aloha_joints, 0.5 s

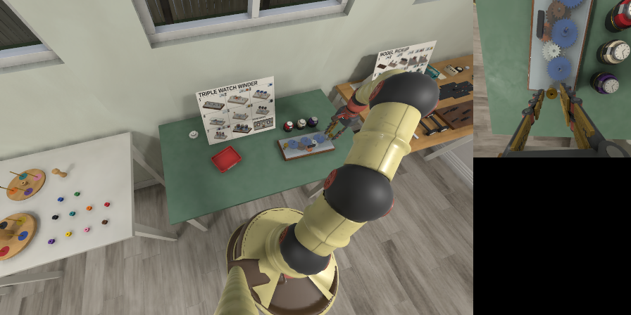R joints 37 30 31 72 1 46 35, 568 -401 81, 2 0 -100, 95 31 2, 36. Torso joints 254. Base. Camera 43 180 887, 47 -4 -88, -9 -100 0
[0.646, 0.526, 0.537, 1.248, 0.015, 0.811, 0.603, 0.27, 0.254, 0.000, 0.000, 0.000]

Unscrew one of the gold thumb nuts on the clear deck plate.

[0.646, 0.528, 0.537, 1.247, 0.014, 0.811, 0.604, 0.00, 0.254, 0.000, 0.000, 0.000]
